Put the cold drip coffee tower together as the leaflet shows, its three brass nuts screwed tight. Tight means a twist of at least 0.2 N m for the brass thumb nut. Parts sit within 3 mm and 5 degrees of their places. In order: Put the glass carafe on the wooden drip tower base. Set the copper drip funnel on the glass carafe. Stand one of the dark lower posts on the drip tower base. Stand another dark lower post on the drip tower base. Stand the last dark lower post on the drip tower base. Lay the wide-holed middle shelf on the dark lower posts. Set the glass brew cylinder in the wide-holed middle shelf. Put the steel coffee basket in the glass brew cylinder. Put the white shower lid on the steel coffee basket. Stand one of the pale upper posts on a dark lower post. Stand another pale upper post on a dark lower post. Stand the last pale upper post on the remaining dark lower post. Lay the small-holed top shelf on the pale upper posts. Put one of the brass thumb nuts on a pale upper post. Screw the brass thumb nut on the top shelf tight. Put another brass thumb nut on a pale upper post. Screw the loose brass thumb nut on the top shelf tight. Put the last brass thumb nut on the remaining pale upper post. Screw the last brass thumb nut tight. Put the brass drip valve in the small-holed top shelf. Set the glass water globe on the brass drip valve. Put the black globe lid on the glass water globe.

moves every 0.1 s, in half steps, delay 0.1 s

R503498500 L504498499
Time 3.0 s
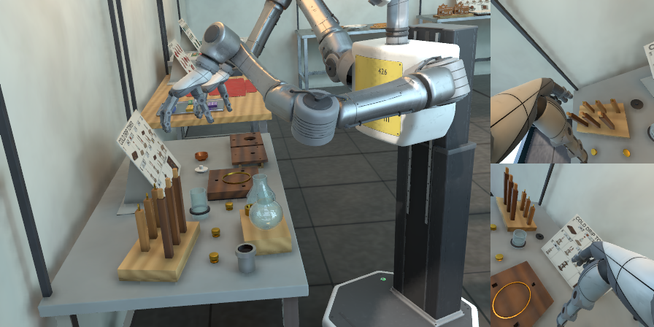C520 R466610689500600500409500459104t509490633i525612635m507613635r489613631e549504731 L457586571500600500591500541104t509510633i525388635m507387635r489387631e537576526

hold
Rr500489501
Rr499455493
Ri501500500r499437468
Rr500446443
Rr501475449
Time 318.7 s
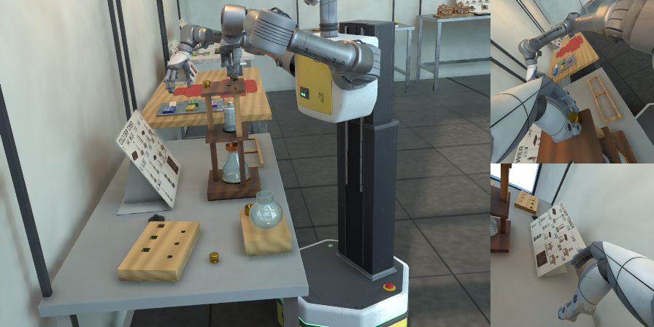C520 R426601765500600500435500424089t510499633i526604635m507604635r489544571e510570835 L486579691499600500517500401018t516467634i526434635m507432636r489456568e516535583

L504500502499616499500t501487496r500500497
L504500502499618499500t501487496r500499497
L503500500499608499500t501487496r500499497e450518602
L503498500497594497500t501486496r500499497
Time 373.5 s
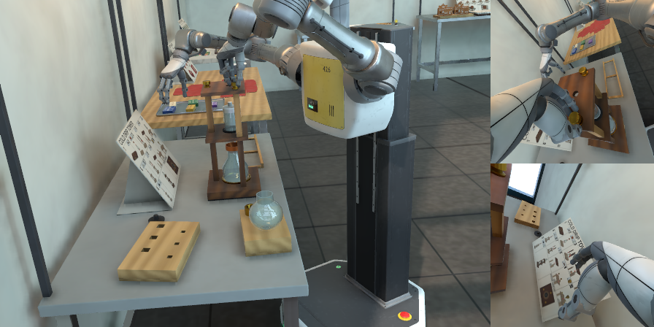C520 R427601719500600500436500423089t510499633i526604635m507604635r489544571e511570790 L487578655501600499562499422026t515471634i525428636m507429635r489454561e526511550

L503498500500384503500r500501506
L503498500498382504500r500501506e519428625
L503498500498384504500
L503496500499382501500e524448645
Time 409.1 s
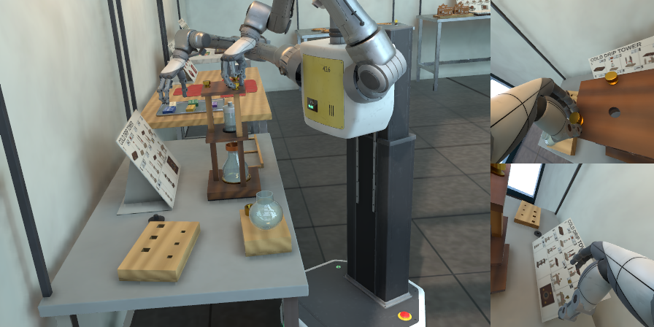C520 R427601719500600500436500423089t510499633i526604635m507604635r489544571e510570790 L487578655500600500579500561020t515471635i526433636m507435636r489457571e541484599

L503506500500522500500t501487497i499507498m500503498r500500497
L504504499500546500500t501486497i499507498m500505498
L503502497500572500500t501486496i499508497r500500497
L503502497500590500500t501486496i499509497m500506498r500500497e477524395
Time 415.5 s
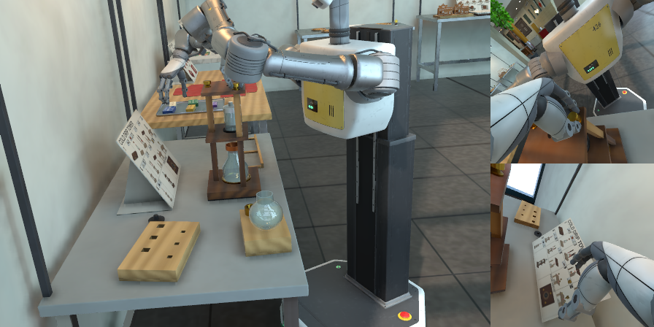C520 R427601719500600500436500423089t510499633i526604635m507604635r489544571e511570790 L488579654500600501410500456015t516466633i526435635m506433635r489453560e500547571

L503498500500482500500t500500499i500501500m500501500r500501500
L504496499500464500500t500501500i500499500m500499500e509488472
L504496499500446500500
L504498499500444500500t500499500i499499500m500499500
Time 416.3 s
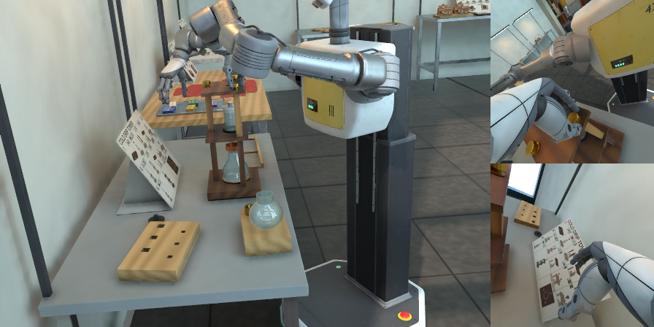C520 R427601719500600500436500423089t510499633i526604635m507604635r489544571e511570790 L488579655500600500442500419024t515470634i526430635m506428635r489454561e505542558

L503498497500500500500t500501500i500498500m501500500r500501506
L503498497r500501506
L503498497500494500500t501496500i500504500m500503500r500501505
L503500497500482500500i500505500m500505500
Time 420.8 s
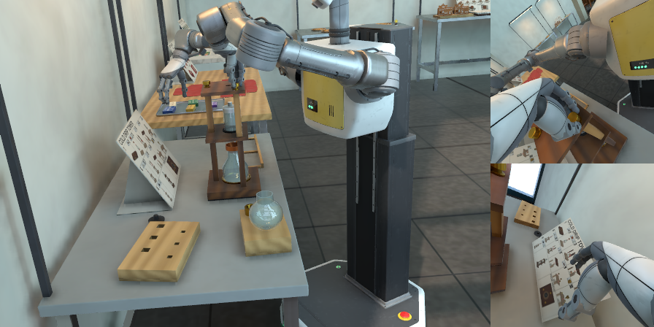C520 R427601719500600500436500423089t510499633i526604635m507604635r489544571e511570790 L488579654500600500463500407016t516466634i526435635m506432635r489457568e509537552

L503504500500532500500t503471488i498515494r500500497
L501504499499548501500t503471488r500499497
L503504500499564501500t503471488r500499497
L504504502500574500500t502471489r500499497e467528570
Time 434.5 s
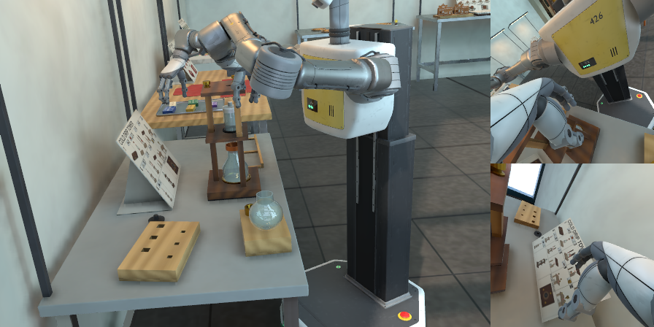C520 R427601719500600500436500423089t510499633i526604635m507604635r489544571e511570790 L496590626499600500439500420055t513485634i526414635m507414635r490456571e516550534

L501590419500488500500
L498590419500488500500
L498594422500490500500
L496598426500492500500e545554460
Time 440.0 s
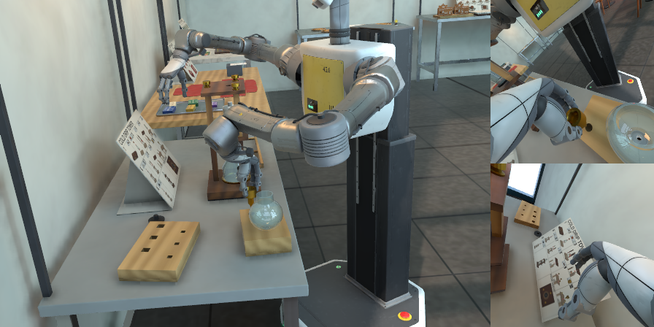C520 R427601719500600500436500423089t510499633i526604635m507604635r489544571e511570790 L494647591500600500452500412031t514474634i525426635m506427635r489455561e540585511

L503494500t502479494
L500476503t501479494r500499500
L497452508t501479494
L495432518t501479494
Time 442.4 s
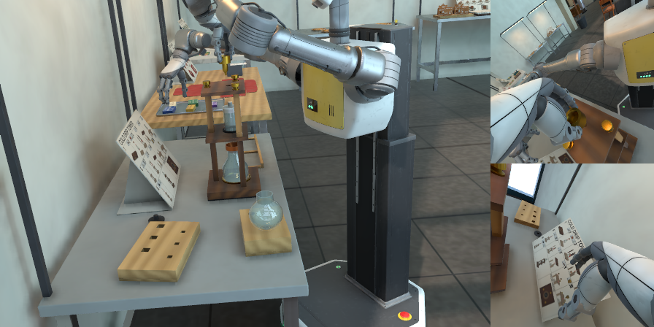C520 R427601719500600500436500423089t510499633i526604635m507604635r489544571e511570790 L480558666501600500452501412031t514475634i525426635m506427635r489453560e506529570

L507528540t500479494e491508528
L507532519t500479494e494510511
L506530503t500479494
L503518497t500479494
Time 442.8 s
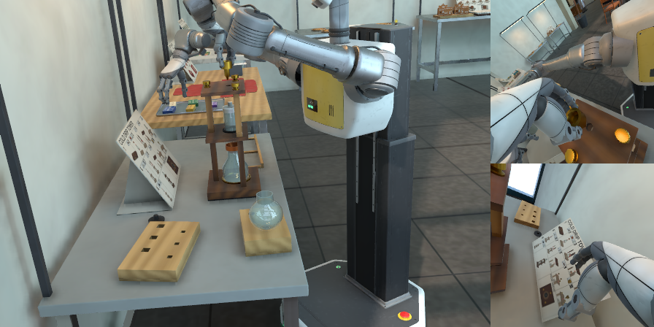C520 R427601719500600500436500423089t510499633i526604635m507604635r489544571e511570790 L481565673501600500452501412031t514475634i525426635m506427635r489453560e504531577

Lt500479494
Lt500479494
Lt500479494
Lt500479494
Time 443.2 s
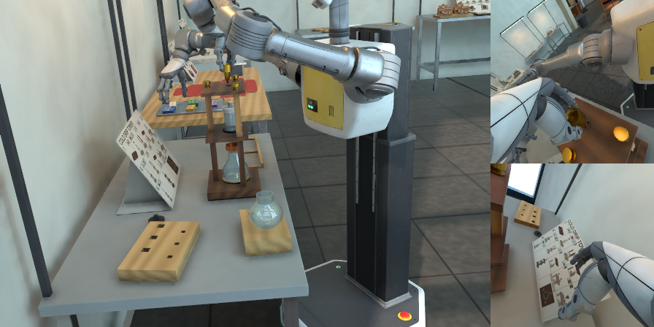C520 R427601719500600500436500423089t510499633i526604635m507604635r489544571e511570790 L480567673501600500452501412031t514475634i525426635m506427635r489453560e503532576

Lt500479494
L506498497t500479494
Lt500479494
Lt500479494
Lt500479494
Lt500479494
Lt500479494
L504498499t500479494
L506504497t500479494
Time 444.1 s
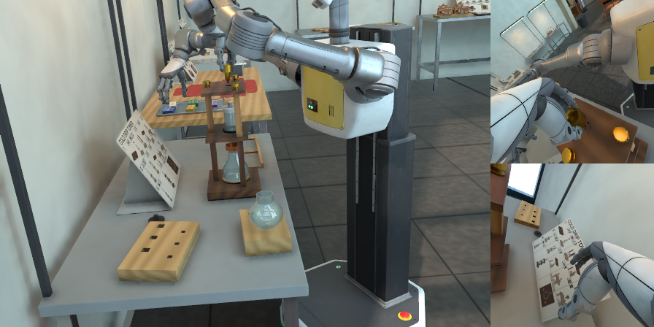C520 R427601719500600500436500423089t510499633i526604635m507604635r489544571e511570790 L481567673501600501452501412031t514475634i525426635m506427635r489453560e503532576

L506508497t499479494
L504508499t499479494
L503510500t499479494
L503512500t499479494
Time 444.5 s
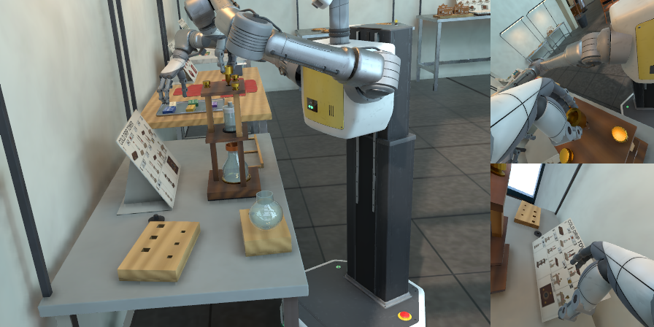C520 R427601719500600500436500423089t510499633i526604635m507604635r489544571e511570790 L481569673501600501452501412031t514475634i525426635m506427635r489453560e503533575

L504516499499500499500t499479494
L504518499t499479494
L503520500t499479494
L503522500t499479494
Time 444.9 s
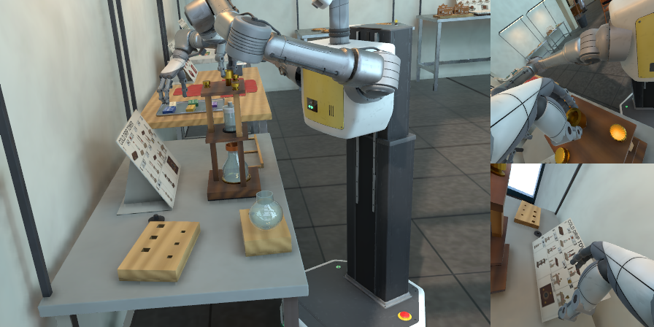C520 R427601719500600500436500423089t510499633i526604635m507604635r489544571e511570790 L481573673502600500452501412031t514475634i525426635m506427635r489453560e502536575

L503522500500500500500t499479494e497510500
L503522497t499479494e496508504
L503518497t499479494
L504510499500500500500t499479494
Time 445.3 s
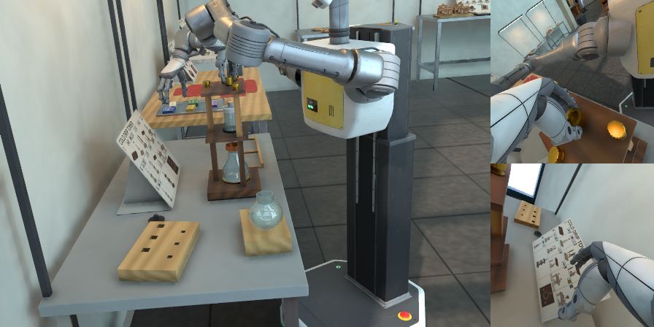C520 R427601719500600500436500423089t510499633i526604635m507604635r489544571e511570790 L481578673502600500452501412031t514475634i525426635m506427635r489453560e501538575

Lt499479495
Lt499479495
Lt499479495
Lt499479495
Lt499478495
Lt499489498i500505499m500505499
L503498500t500500499i500501500m500501500
L503496500t500501500i500499500m500499500
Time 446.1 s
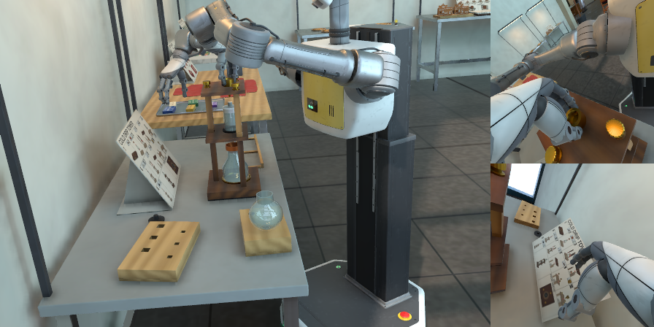C520 R427601719500600500436500423089t510499633i526604635m507604635r489544571e511570790 L481579673502600500452501412032t514475634i526426635m506427635r489453560e501538574

hold
Lt500499500i500499500m500499500
Lt500501500i500499500m500499500
L504488499t499504500i500494500m500494500
L504468499t499508500i500491500m500490500r500502505
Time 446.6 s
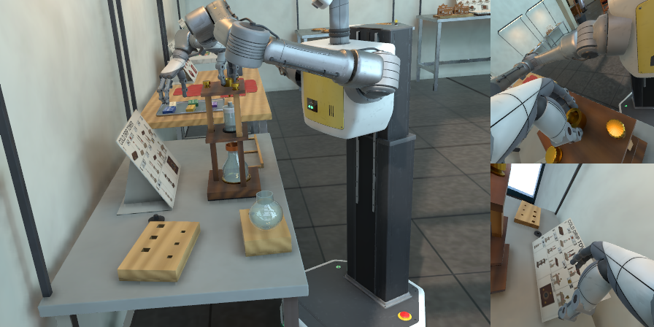C520 R427601719500600500436500423089t510499633i526604635m507604635r489544571e511570790 L481579673502600500452501412037t514478634i526424635m506425635r489453560e501538575

L506458492t498510500i500489500m500488500r500501505
L510460482500498500500i500491500m500490500r500501506
L517464465500496500500r500501506e514480471
L524470441500494500500t500501500e520480448
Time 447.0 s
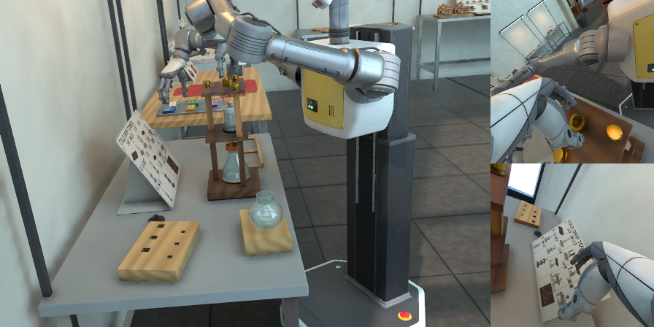C520 R427601719500600500436500423089t510499633i526604635m507604635r489544571e511570790 L482571671502600500453501412059t512488634i526412635m506412635r489455566e502535574

L529478417500492500500i500499500r501502504e528490422
L535488398500490500500e537500402
L534500385500490500500e547506392
L530516378500488500500e553518390
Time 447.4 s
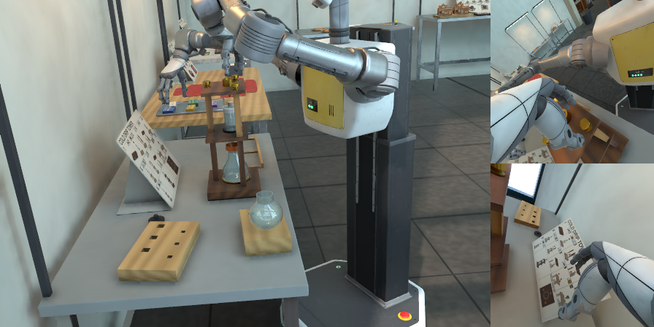C520 R427601719500600500436500423089t510499633i526604635m507604635r489544571e511570790 L488567652501600500459501409061t512488634i526411635m506411635r490457571e509532556

L523532376500488500500e558528393
L518544379499488499500
L516554383499490499500
L517562387497490500500
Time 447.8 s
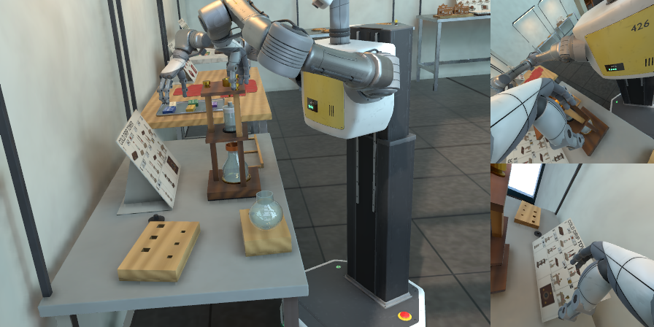C520 R427601719500600500436500423089t510499633i526604635m507604635r489544571e511570790 L492575626501600501467501406061t512488634i526411635m506411635r490457571e522538532

L519568389499492501500e570546423
L519570392500492500500e574546430
L521574394499494499500e575546437
L523578399497494500500
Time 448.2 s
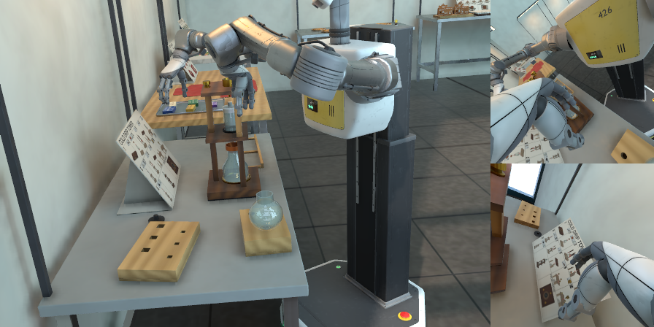C520 R427601719500600500436500423089t510499633i526604635m507604635r489544571e511570790 L495590602500600501474501404061t512488634i526411635m506411635r490457571e538548514

L525580402
L528580405500496500500
L527582409
L526582414e560536476
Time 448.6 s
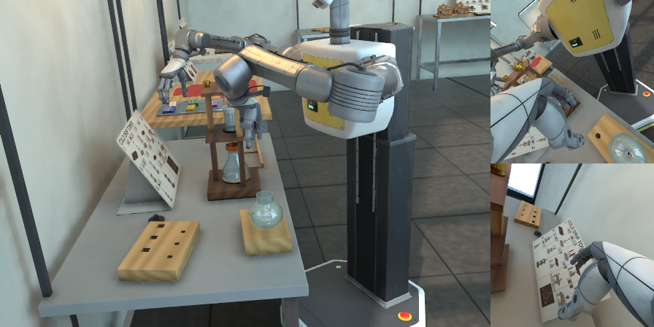C520 R427601719500600500436500423089t510499633i526604635m507604635r489544571e511570790 L500607581500600501477501403061t512488634i526411635m506411635r490457571e556559503

L523578428e550526483
L518570447
L514562468497500500500
L507550485
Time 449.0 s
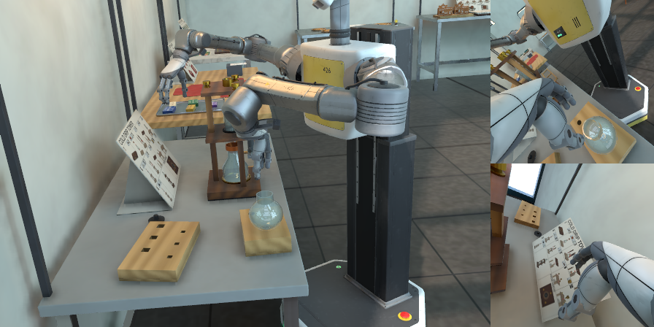C520 R427601719500600500436500423089t510499633i526604635m507604635r489544571e511571790 L504624567500600501477501403061t512488634i526411635m506411635r490457571e568566498

L504534496
hold
L503502500
hold
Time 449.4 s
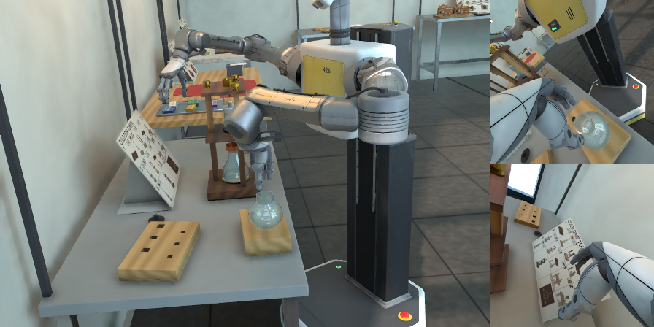C520 R427601719500600500436500423089t510499633i526604635m507604635r489544571e511571790 L505630566500600500477500403061t512488634i526411635m506411635r490457571e569570498

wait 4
L501500501
hold
hold
hold
L504516499
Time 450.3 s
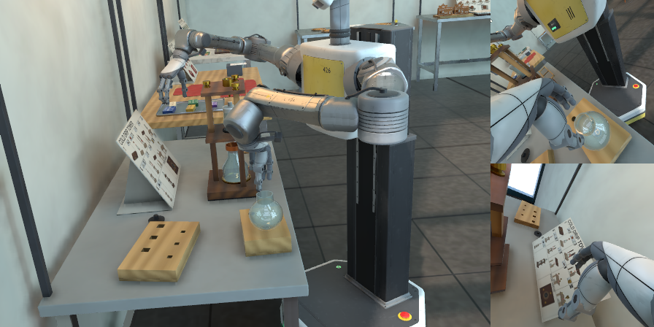C520 R427601719500600500436500423089t510499633i526604635m507604635r489544571e511571790 L504630567500600500477500403061t512488634i526411635m506411635r490457571e568570498

L504532499
L506538500
L504532499
L503526500
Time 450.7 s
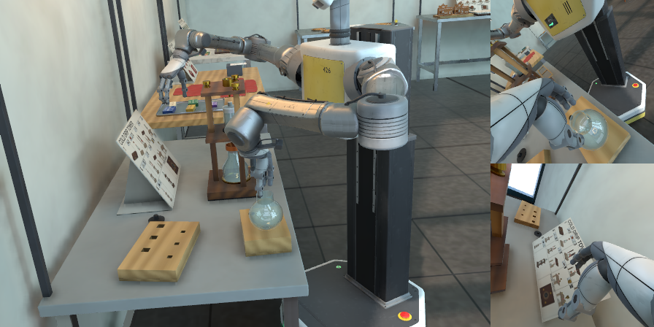C520 R427601719500600500436500423089t510499633i526604635m507604635r489544571e511571790 L505636566500600500477500403061t512488634i526411635m506411635r490457571e568574498

L503518500
L503508500
hold
hold
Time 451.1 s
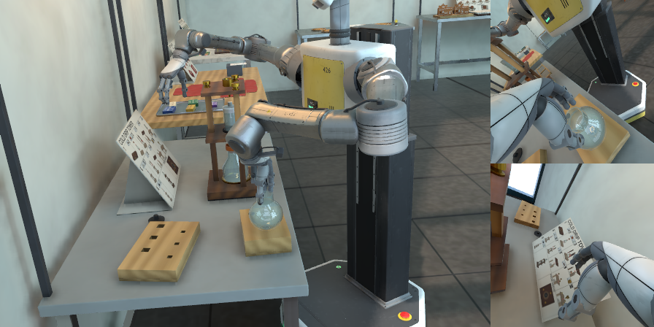C520 R427601719500600500436500423089t510499633i526604635m507604635r489544571e511571790 L505640567500600500477500403061t512488634i526411635m506411635r490457571e568576498

L503502500t501496500i500504500m500503500
L503506500t501495500i500505500m500505500
Lt501495500i500505500
Lt501496500i500505500m500505500
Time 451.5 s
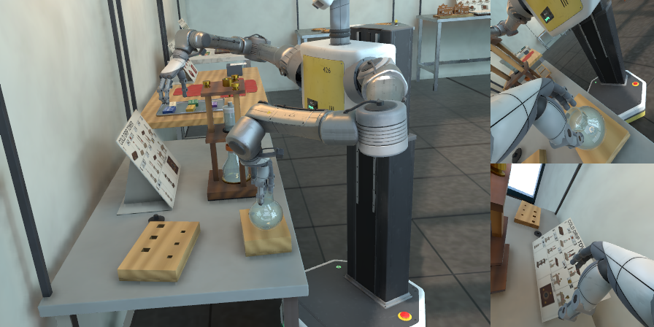C520 R427601719500600500436500423089t510499633i526604635m507604635r489544571e511571790 L505641567500600500477500403054t513484634i526415635m506414635r490457571e568577498

Lt501496500i500505500m500505500
Lt501496500i500505500m500505500
Lt501496500i500505500m500505500
Lt500501500i500505500m500505500
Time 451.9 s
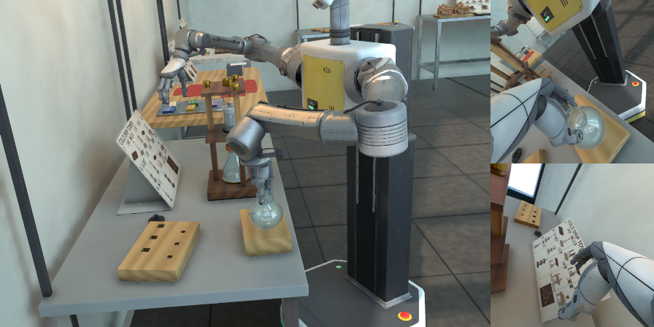C520 R427601719500600500436500423089t510499633i526604635m507604635r489544571e511571790 L505641567500600500477500403044t513480634i526420635m506420635r490457571e568577498

Lt500501500i500501500m501500500
Lt501489498i499504499m500504498r500500499
Lt502476495i499508498m500508497r500500497
Lt503470493i498513497m499513496
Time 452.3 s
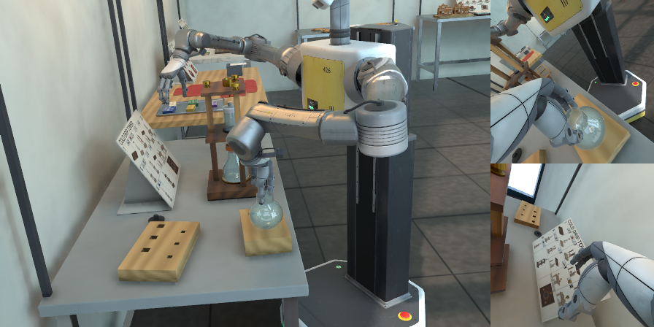C520 R427601719500600500436500423089t510499633i526604635m507604635r489544571e511571790 L505641567500600500477500403042t514480634i526422635m507421635r490457571e568577498

L501492499t502472493i498514497r500500497
L501484499t502472493i498515497m500515496r500500497
L503470500t502472493r500500497
L503458500t502472492r500500497e500470497
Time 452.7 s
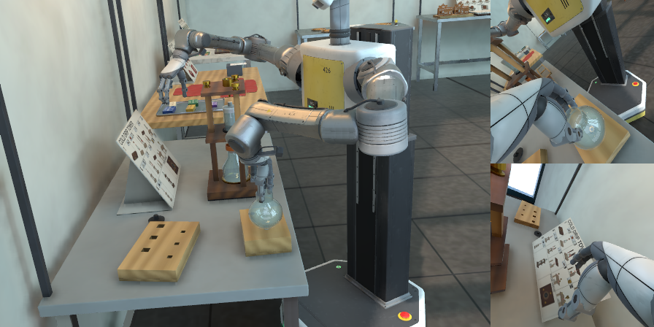C520 R427601719500600500436500423089t510499633i526604635m507604635r489544571e511571790 L505639567500600500477500403039t514478634i526423636m506422635r490457566e568576498

L503450500t502471492r500499497
L503456500t502471492r500499497
L503474500t502471492r500499497
Lt502472492
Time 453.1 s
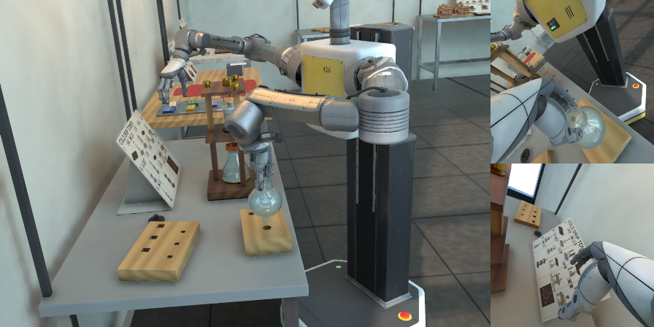C520 R427601719500600500436500423089t510499633i526604635m507604635r489544571e511570790 L505630567500600500477500403039t514478634i526423636m507422635r490456563e569570498

Lt502472492r499499499
L501498499t502472492r499498499
L503494500t502472492i498515496
L500476508t502472492
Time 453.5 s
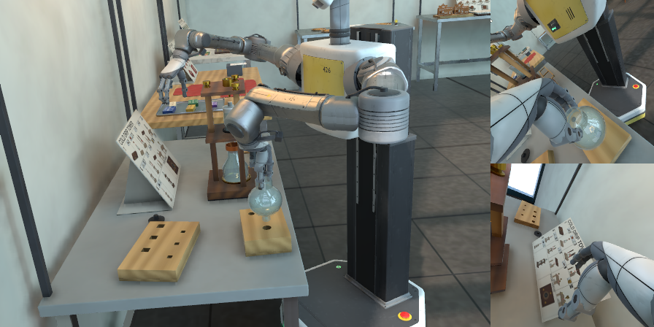C520 R427601719500600500436500423089t510499633i526604635m507604635r489544571e511570790 L505630567500600500477500403039t514478634i526423636m507422635r489454561e569570498

L495456521t502472492
L490438537500496500500t502472492
L487424548500494500500t502472492
L486412558500494500500t502472492
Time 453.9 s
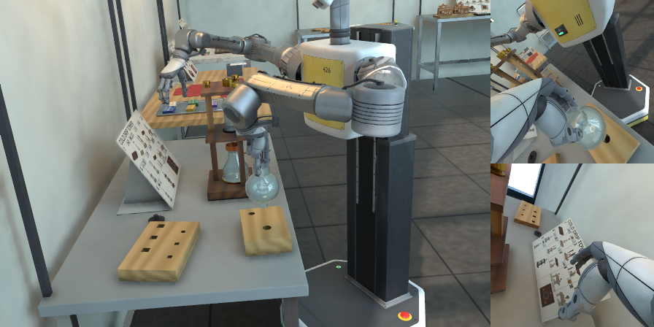C520 R427601719500600500436500423089t510499633i526604635m507604635r489544571e511570790 L503620572500600500479500402039t514478634i526423636m507422635r489454560e566566499

L484404565500494500500t502472492e453450520
L483400569501492501500t502472492e451446524
L482400572503492500500t502472492e445450530
L482402574501492499500t502472492e444448534
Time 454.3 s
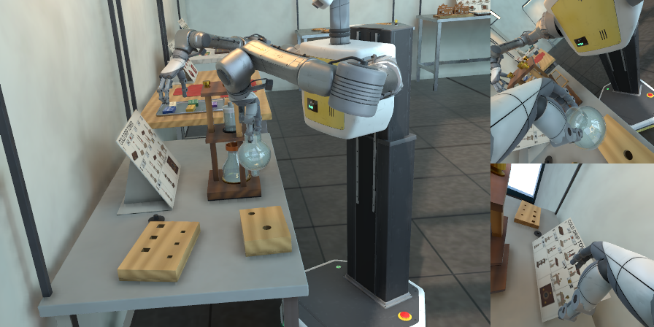C520 R427601719500600500436500423089t510499633i526604635m507604635r489544571e511570790 L499599587500600500484499401039t514478634i526423636m507422635r489454560e556556503

L481404573501492501500t502472492e448442538
L482404574501490501500t502472492
L484404576503490500500t502472492
L482406577503490500500t502472492
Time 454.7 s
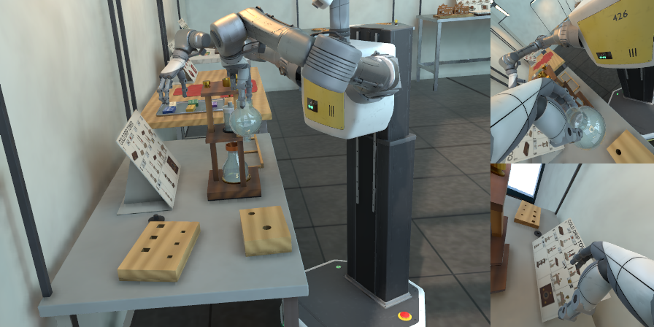C520 R427601719500600500436500423089t510499633i526604635m507604635r489544571e511570790 L494579603500600500490500400039t514478634i526423636m507422635r489454560e545543511

L482410580501490501500t502472492e455438557
L482412583501488501500t502472492e459434564
L482414586501486501500t502472492e463434568
L483418590501486501500t502472492e464438573
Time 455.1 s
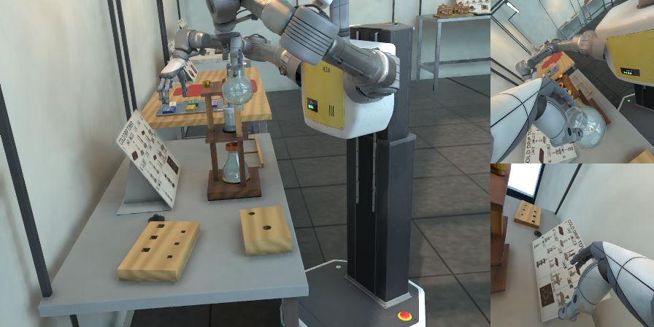C520 R427601719500600500436500423089t510499633i526604635m507604635r489544571e511570790 L490559621500600500499500400039t514478634i526423636m507422635r489454560e535530524

L482422594501484501500t502472492e467440578
L483430599501482501500t502472492e471442583
L484438603503482503500t502472492e475444587
L483452607503482503500t502472492e478448590
